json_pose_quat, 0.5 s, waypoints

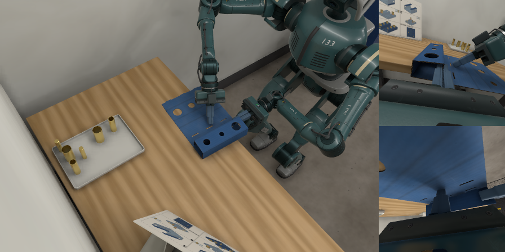R 561 -44 18, 32 55 -77, -88 48 -2, 0. L 484 19 29, 100 -6 0, -6 -100 2, 1. Base. Camera 1135 513 1099, -37 -44 -82, -80 60 4
{"right": {"position": [0.561, -0.044, 0.018], "rotation": [0.296, -0.483, 0.808, 0.161], "gripper": 0.000}, "left": {"position": [0.484, 0.019, 0.029], "rotation": [0.028, 0.707, -0.015, 0.706], "gripper": 0.001}, "base": [0.000, 0.000, 0.000]}

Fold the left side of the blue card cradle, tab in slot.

{"right": {"position": [0.557, -0.045, 0.005], "rotation": [0.281, -0.485, 0.812, 0.162]}, "left": {"position": [0.486, 0.021, 0.028], "rotation": [0.025, 0.705, -0.018, 0.708], "gripper": 0.000}}
